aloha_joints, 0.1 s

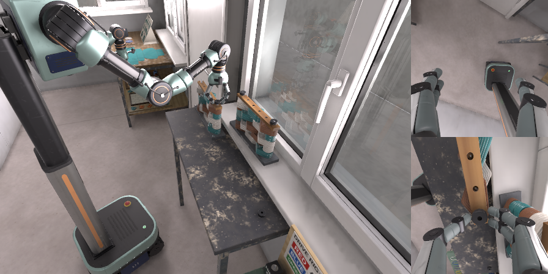R joints 35 10 77 8 -112 26, 580 -308 204, -1 0 -100, 88 -47 0, 30, tips 0 -24 146, 12 23 147, -12 23 147. L joints 5 23 112 25 -115 99, 424 327 174, 0 0 -100, 0 -100 0, 126, tips 0 75 145, 12 -74 147, -12 -74 147. Torso joints 943. Base. Camera -112 -1030 782, 51 59 -62, 76 -65 0
[0.086, 0.397, 1.955, 0.440, -2.006, 1.732, 1.00, 0.000, 0.075, 0.145, 0.012, -0.074, 0.147, -0.012, -0.074, 0.147, 0.608, 0.168, 1.341, 0.146, -1.956, 0.449, 0.24, 0.000, -0.024, 0.146, 0.012, 0.023, 0.147, -0.012, 0.023, 0.147, 0.943, 0.000, 0.000, 0.000]

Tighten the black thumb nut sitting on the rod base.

[0.086, 0.397, 1.955, 0.440, -2.006, 1.732, 1.00, 0.000, 0.075, 0.145, 0.012, -0.074, 0.147, -0.012, -0.074, 0.147, 0.608, 0.167, 1.342, 0.143, -1.956, 0.169, 0.23, 0.000, -0.024, 0.146, 0.012, 0.023, 0.146, -0.012, 0.023, 0.147, 0.943, 0.000, 0.000, 0.000]
